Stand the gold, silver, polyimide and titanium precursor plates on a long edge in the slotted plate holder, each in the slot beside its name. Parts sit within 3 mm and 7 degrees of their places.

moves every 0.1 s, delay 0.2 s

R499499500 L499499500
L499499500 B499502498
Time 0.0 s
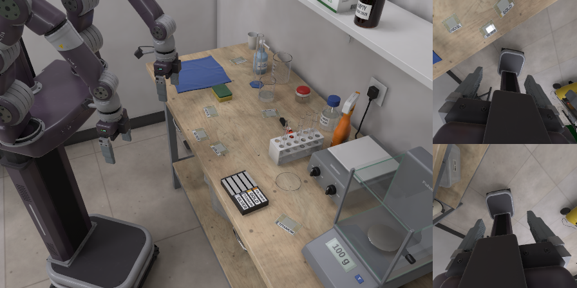C543 R421704459500600500469500405094e382589462 L455693521500600500469500405094e408588541

B495507492
B490515484
B484523475
B480531467
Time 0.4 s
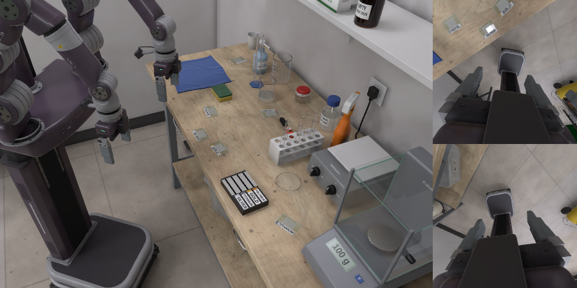C543 R419704460500600501467500406094e379589464 L454693521500600500467500406094e408588543

B476537460
B472544454
B469549448
B466554443
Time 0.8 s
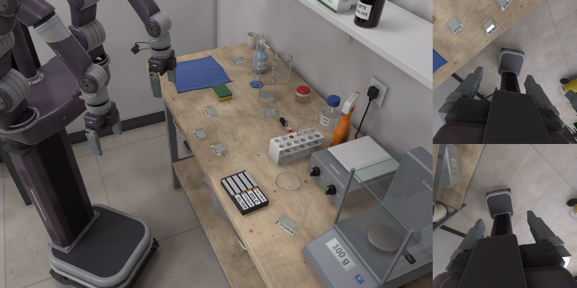C543 R408703471500600500457500410094e369589479 L450692528500600500457500410094e407587554

B465557440
B463559437
B463560436
B463560437
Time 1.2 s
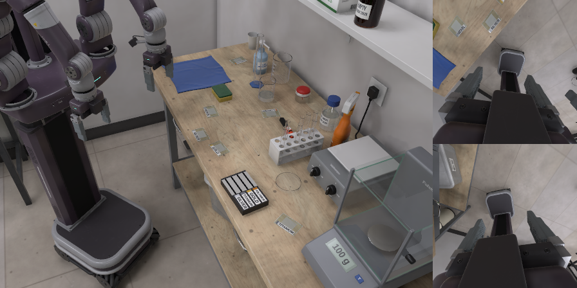C543 R394703489500600500442500419094e357589504 L445692538500600500442500419094e407588571

B463560437
B464558439
B466554442
B468550447
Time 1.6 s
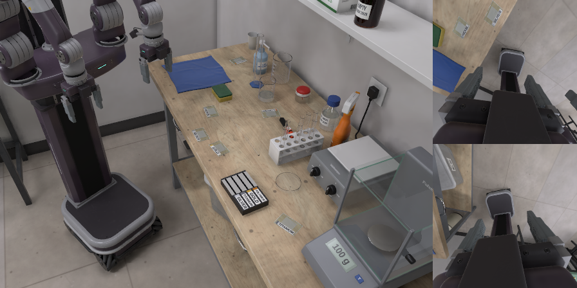C543 R383703511500600500428500431094e350589532 L442692550500600500428500431094e411588589

B471545452
B475540458
B479533465
B483525473
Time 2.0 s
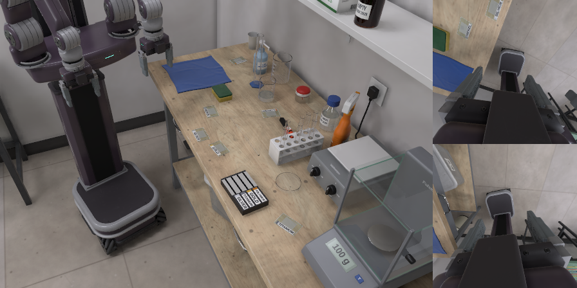C543 R378703530500600500418500442094e347589555 L442692559500600500418500442094e416588602

B488517481
B493510489
hold
hold
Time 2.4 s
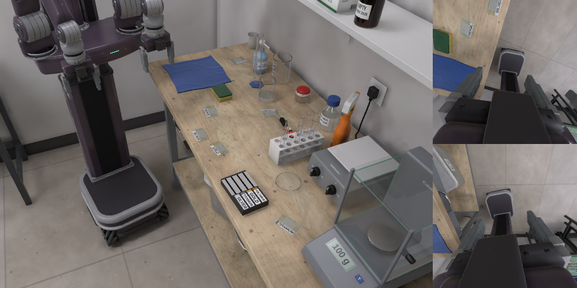C543 R376703538500600500415500447094e347589564 L442692563500600500415500447094e419588608

hold
hold
hold
hold
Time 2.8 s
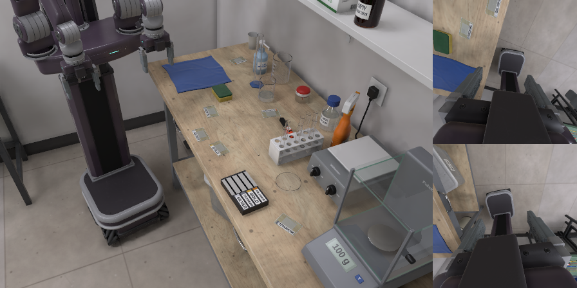C543 R376704537500600500415500447094e347589564 L442693562500600500415500447094e419588608

hold
hold
L502503504
L505506510500500501500
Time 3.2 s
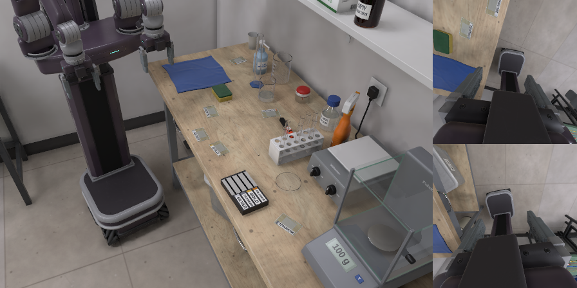C543 R376703537500600500415500447094e347589564 L442692563500600500415500447094e419588608

L510509517500500502500
L514511524499500503500
L518514531499500504500
L522515535500500505500
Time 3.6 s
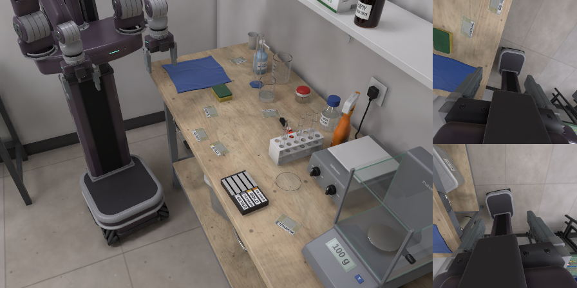C543 R376703537500600500415500447094e347589564 L446696569497600500415497447094e422588609

L524516539501500505500
L525516540500500505500
L526516540500500505500
L526516541500500505500
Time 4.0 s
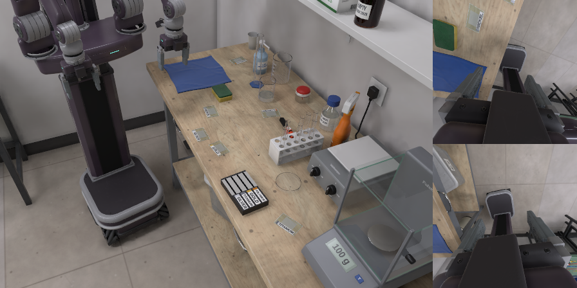C543 R376703537500600500415500447094e347589564 L456703584488599499416489447094e432590612

L527516542500499504500
L527516542500499503500
L528517544500500502500
L529518546499500501500
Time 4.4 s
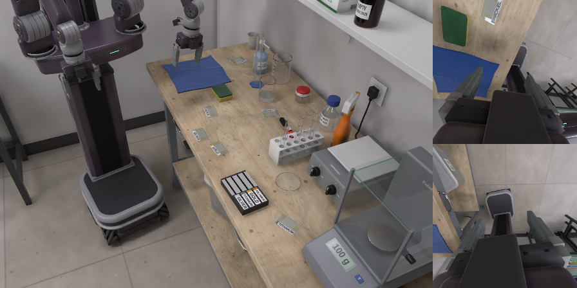C543 R376703537500600500415500447094e347589564 L468710601481598497417482447094e444595618

L530519548498499500500
L531519549498499499500
L532518551497499497500
L533516552497499495500
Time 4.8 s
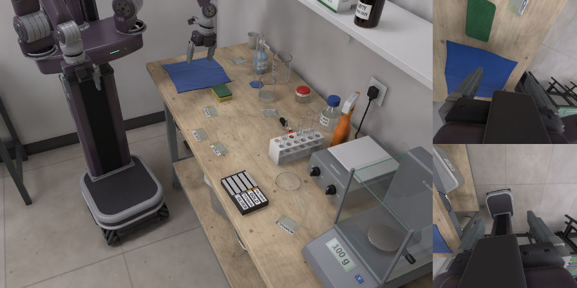C543 R376703537500600500415500447094e347589564 L481718620479598493418479447094e457603629

L533516552496499493500
L533517552496500492500
L533518552495500490500
L534518552495499489500
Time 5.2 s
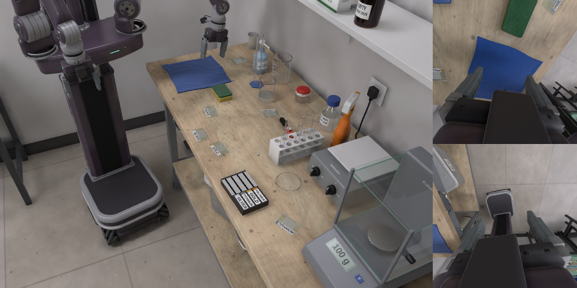C543 R376703537500600500415500447094e347589564 L495726642487598486417481448094e465612644

L533518552494499488500
L533519552494499487500
L533520551494500487500
L532520549495500487500
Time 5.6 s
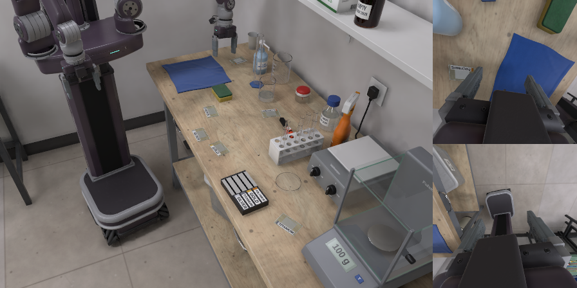C543 R376703537500600500415500447094e347589564 L510734664502597476415489448094e469624661

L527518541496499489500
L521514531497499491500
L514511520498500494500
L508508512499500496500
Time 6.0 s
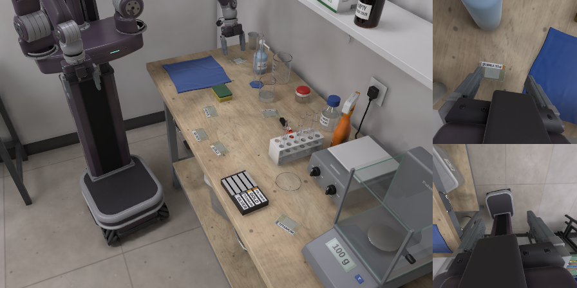C543 R376703537500600500415500447094e347589564 L521742681516594469414497449094e470639674

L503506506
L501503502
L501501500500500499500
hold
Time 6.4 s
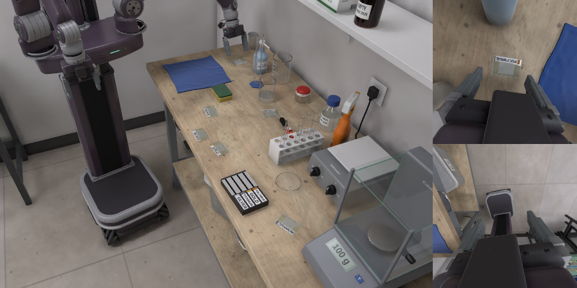C543 R376703537500600500415500447094e347589564 L524745685518593468414499449094e470644676

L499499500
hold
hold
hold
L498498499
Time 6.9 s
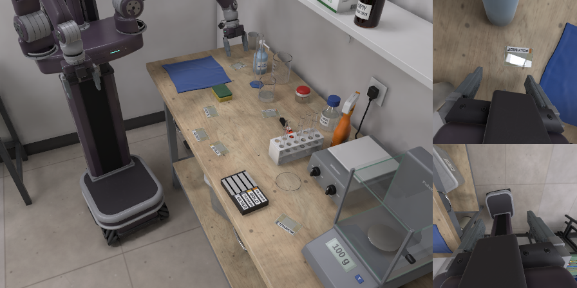C543 R376703537500600500415500447094e347589564 L524745685519593467414500449094e470644676

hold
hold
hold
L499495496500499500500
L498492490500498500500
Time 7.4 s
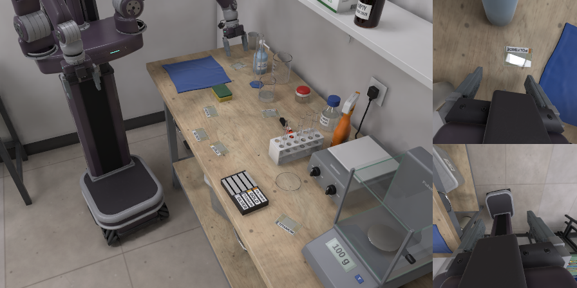C543 R376703537500600500415500447094e347589564 L524745684519593468414500449094e470644676

L497490478500495500500
L496491468500493500500
L495500472500494500500
L496509481500496500500
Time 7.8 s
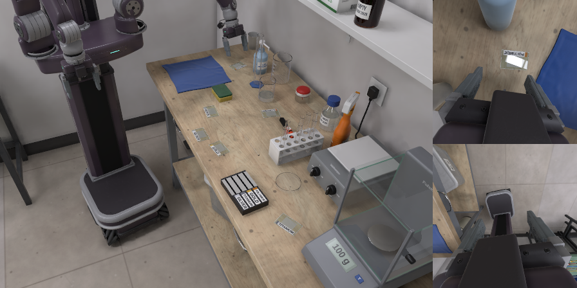C543 R376703537500600500415500447094e347589564 L523742678521593469417500444094e470637671

L498510491
L499506497
hold
hold
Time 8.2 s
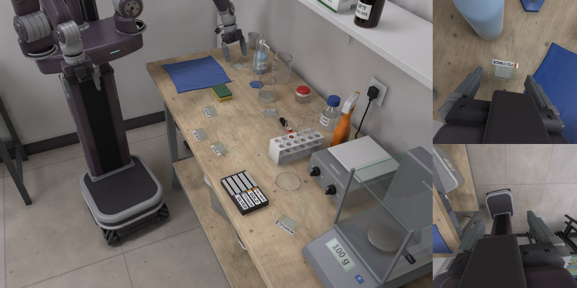C543 R376703537500600500415500447094e347589564 L522745671522593470420500440094e471637669

hold
hold
L499505501
L499511501
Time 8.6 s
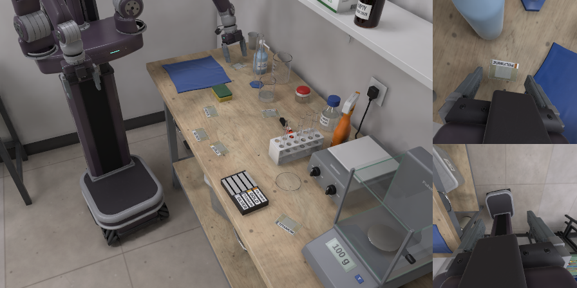C543 R376703537500600500415500447094e347589564 L522746671522593470420500440094e471637669

L499514501
L499513501
L498511500
L499507500500499499500
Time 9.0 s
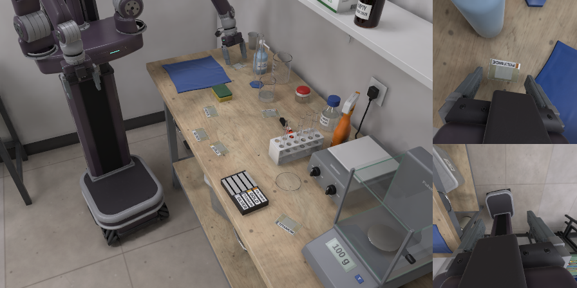C543 R376703537500600500415500447094e347589564 L522751672522593470420499440094e472642670

L499505500
hold
L499501500
hold
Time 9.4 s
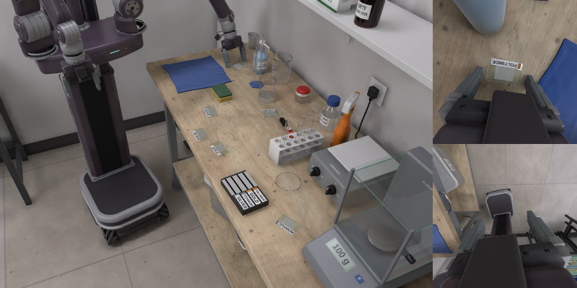C543 R376703537500600500415500447094e347589564 L522753672523593470420500440094e472644670

L499501500501500500460
L499501500501500500460
L499501500500500500460
L500501500500500500490
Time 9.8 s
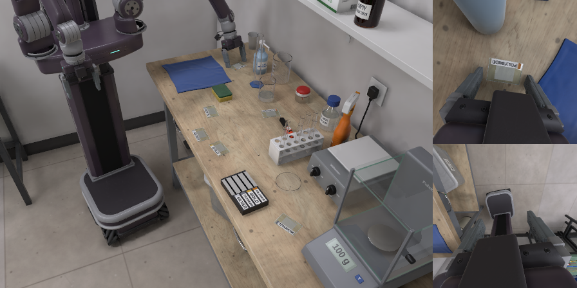C543 R376703537500600500415500447094e347589564 L522753672523593470420500440074e472644670

L499501500500500500490
L499501499500500500490
hold
hold
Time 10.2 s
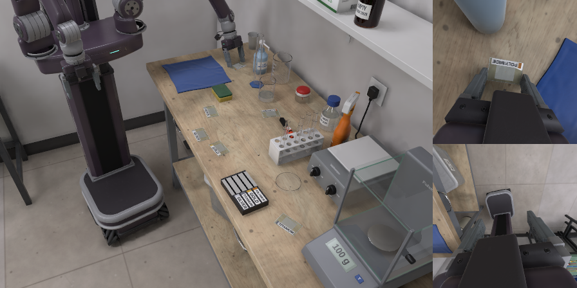C543 R376703537500600500415500447094e347589564 L522753672523593470420500440074e472644670

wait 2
L499497500
L499491500
L500481500
L499472500
L500464499
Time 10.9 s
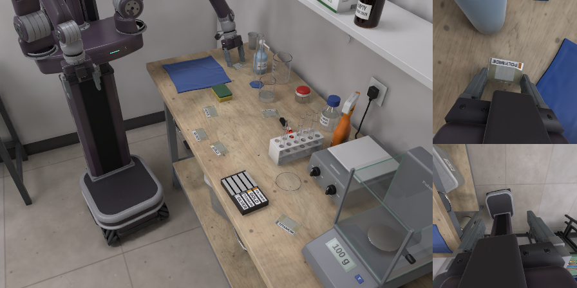C543 R376703537500600500415500447094e347589564 L522751672523593470420500439074e471641670

L500459499
L499462500
L498470501
L499480501
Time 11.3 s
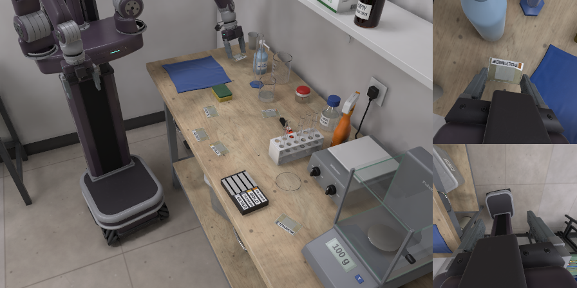C543 R376703537500600500415500447094e347589564 L522736672523593471421501439074e468629668

L499487500
hold
hold
hold
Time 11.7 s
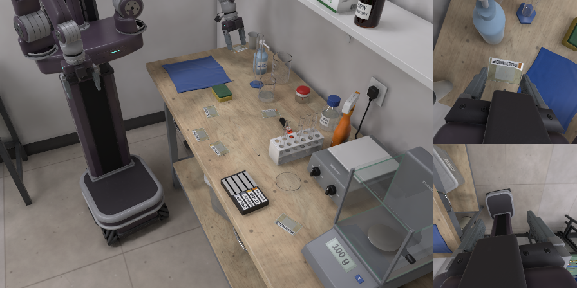C543 R376703537500600500415500447094e347589564 L522729672523593470420500439074e466625667

hold
L499498500 B501499501
B504497502
B508493505
B512488508
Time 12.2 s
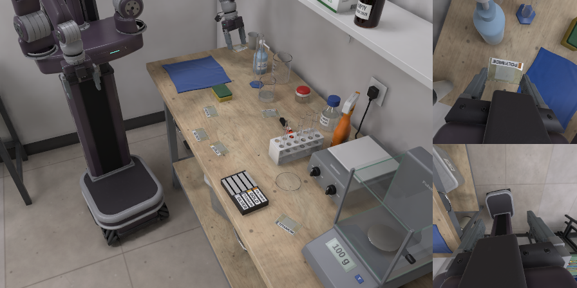C543 R376703537500600500415500447094e347589563 L522729672523593470420500439074e466625667

B516484511
B521480514
L499499498 B525477517
B529474519
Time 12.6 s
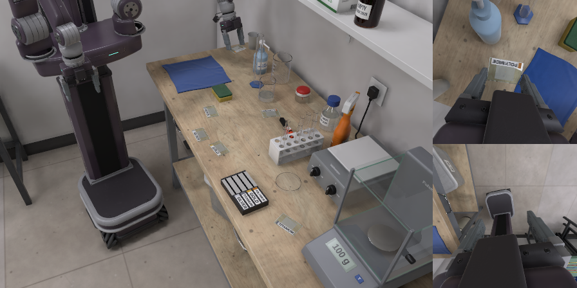C543 R377703530500600500417500445094e347589554 L519729669523593471422500437074e463625661

B533470521
B536467523
B539464526
B542462528
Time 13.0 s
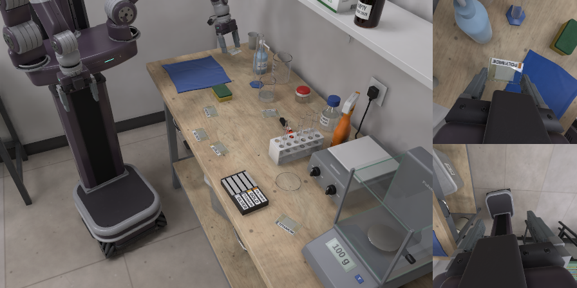C543 R379703514500600500420500440094e348589536 L513729661525593472426500433074e457625649

B546459530
B548457531
B550455532
B552453534
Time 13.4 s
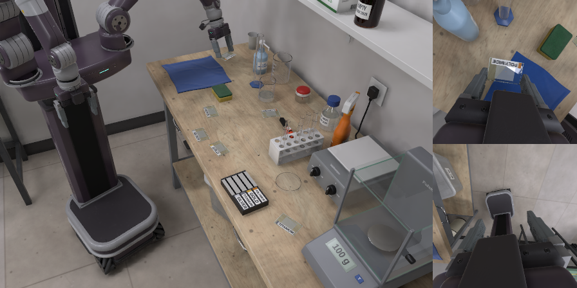C543 R384703492500600500425500434094e352589510 L505729650527593474432500427074e450625633

B554452535
B556451536
B556451536
B556450537
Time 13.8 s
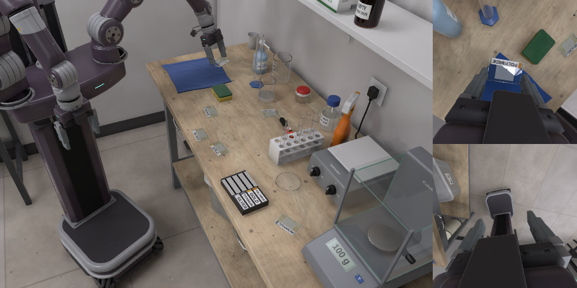C543 R392703466500600500432500426094e359589480 L497729635530593477440500420074e444625612

B557449537
B556450536
B556450536
B555451536
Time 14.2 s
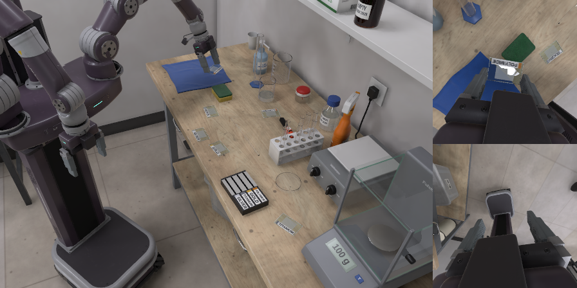C543 R405703439500600500441500419094e370589449 L490729618532593481449500414074e440625590

B554452535
B553453534
B551455533
B548457532
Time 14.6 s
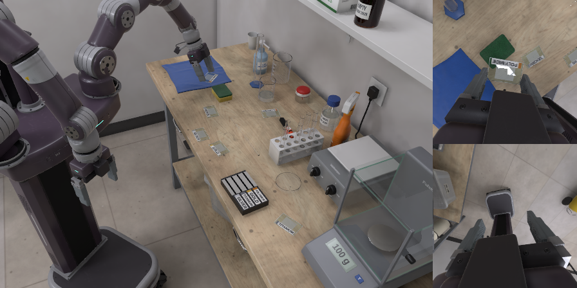C543 R419703414500600500449500414094e383589421 L486729601534593484458500409074e439625568

B545459530
B543461527
B540464526
B537467524
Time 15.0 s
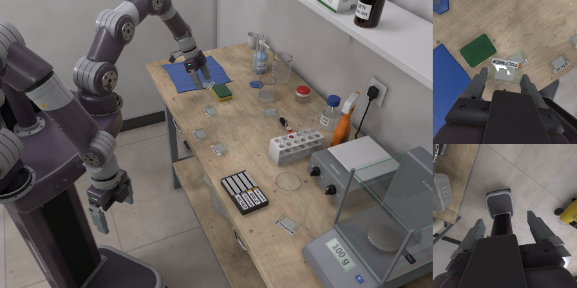C543 R434703393500600500458500409094e397589398 L483729586535593487466500406074e439625550

B533470522
B529473519
B525477516
B521480514
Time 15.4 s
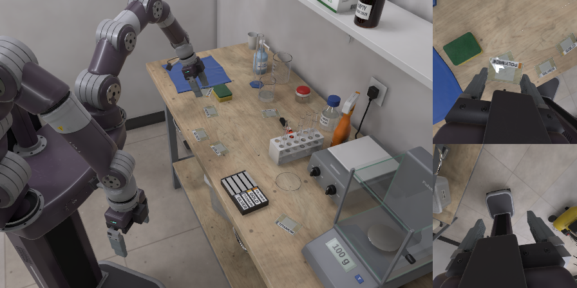C543 R446704379500600500464500407094e408589382 L482729575536593490473500404074e440625536

B517484511
B513488508
B508492506
B504496503
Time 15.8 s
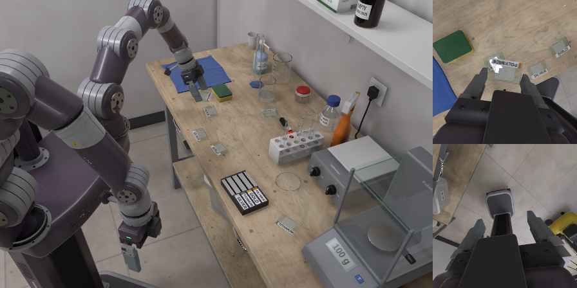C543 R454703371500600500468500405094e414589374 L482729568536593491477500403074e441625529

hold
hold
hold
hold
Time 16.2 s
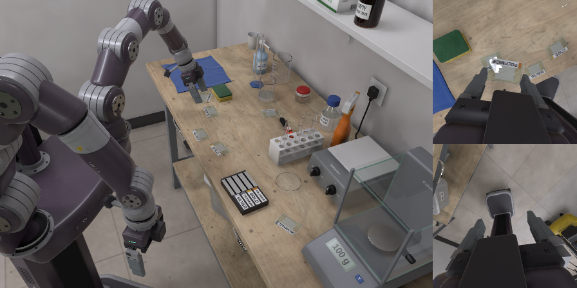C543 R455703370500600500468500405094e415589372 L481729567536593491477500403074e442625528

hold
L500499496503502500500
L501499494505505501500
L504500489509508503500
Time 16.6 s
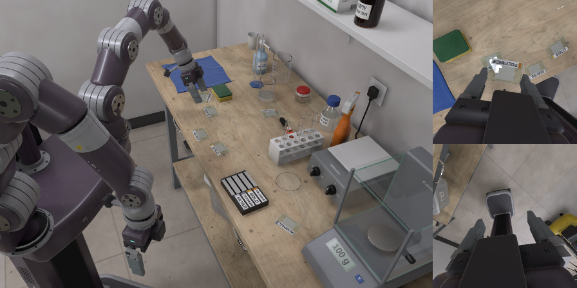C543 R455703370500600500468500405094e415589372 L481729567536593492477500403074e442625527

L506501483513512504500
L508501475517515506500
L509501469518517508500
L510500466518518509500
